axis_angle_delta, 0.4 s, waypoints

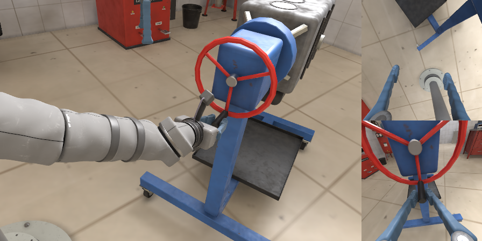R 755 141 813, 52 77 -38, 84 -54 5, 21. L 526 432 947, 0 0 -100, 20 -98 0, 124. Camera 628 -441 1271, 4 79 -62, 100 1 7

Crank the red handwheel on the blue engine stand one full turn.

right position: -2.2 1.4 0.3; rotation: 0.58 0.82 -0.01 14.4; gripper: 0.0
left position: 0.0 0.0 0.0
